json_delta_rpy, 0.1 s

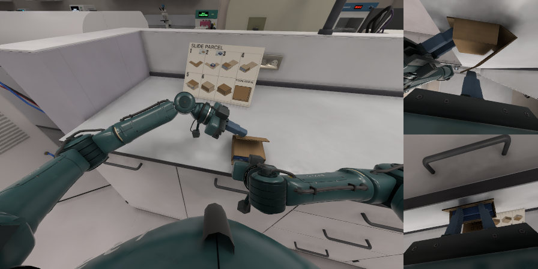R 395 -127 918, 76 -10 -64, 13 99 0, 36. L 452 -100 1008, -9 -91 -41, 99 -14 9, 0. Base. Camera 112 7 1302, 73 6 -68, 8 -100 0

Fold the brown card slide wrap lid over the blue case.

{"left": {"position": {"x": 5.6, "y": 2.8, "z": 3.7}, "rotation": {"roll": -1.3, "pitch": -2.3, "yaw": -0.3}}}
